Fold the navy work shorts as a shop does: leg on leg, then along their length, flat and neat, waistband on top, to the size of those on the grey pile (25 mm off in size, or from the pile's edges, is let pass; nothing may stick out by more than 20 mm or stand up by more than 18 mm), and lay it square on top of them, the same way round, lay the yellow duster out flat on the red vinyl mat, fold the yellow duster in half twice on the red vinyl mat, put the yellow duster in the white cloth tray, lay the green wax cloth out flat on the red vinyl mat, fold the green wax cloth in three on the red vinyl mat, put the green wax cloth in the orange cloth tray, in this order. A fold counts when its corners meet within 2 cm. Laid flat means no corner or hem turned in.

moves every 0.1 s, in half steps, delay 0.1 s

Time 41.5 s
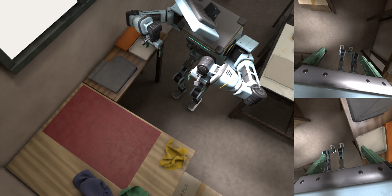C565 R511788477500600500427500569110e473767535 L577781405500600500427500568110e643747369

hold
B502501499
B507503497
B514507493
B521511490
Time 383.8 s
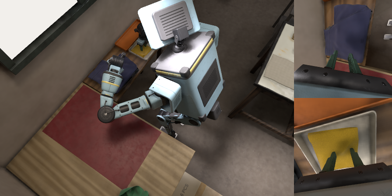C565 R492839527500600500556500583044e560779560 L442793442476590535565542437033e442769351

R510488506
R504468497498500499494
R497454477
R494452458500500500495
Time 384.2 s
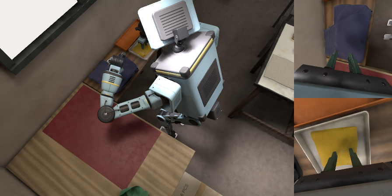C565 R493835527500600500556500583038e563777561 L442793442476590535565542437033e442769351

R494454449e473478492
R494458449
R497476469
R499492490
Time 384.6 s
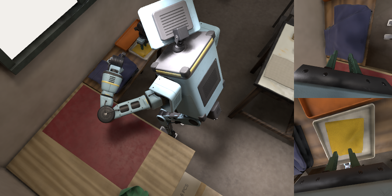C565 R492826517500600500555500583033e557773559 L442793442476590535565542437033e443769351

R500498500
hold
hold
R501492503502494501500
R504482505503486502500
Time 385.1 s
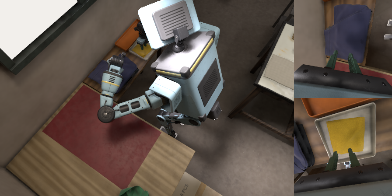C565 R492825516500600500556500583033e556773559 L442793442476590535565542437033e443769351

R507472508505478503500
R508464511508472502500
R507462513510470503500
R508464511510468503500
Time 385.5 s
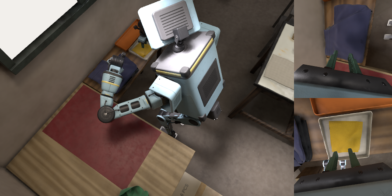C565 R493819518498600504542497591033e558769560 L442793442476590535565542437033e443769351

R508468511510468503500
R507472508511470501500
R506478510511470501500e509478505
R504482509510468503500
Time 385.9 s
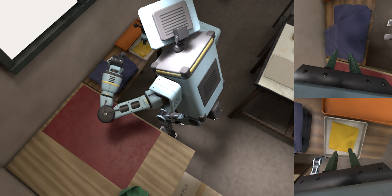C565 R495812521494599511520491598033e559765561 L442793442476590535565542437033e443769351

R504484509508470502500
R505486507508470502500
R505486507510468503500
R505486507510468503500
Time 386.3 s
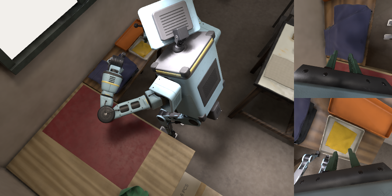C565 R496808522489598515496484599033e562762562 L442793442476590535565542437033e443769351

R505486507510470503500
R505488507510470503500
R502488508510470503500
R503488506508470502500
